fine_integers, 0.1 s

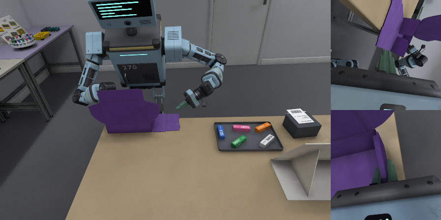R 499 -123 22, 48 0 -87, 3 -100 2, 9. L 375 267 35, 36 -83 -43, 17 -39 90, 0. Base. Camera 1389 281 782, -80 -7 -60, -4 100 -6
49871,-12328,2224,30333,464,7846,919,37547,26651,3473,19791,4111,2617,0,0,0,0

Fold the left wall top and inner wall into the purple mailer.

49895,-12362,1919,30135,503,7912,0,35834,27060,3057,19630,4187,2677,0,1,8,1
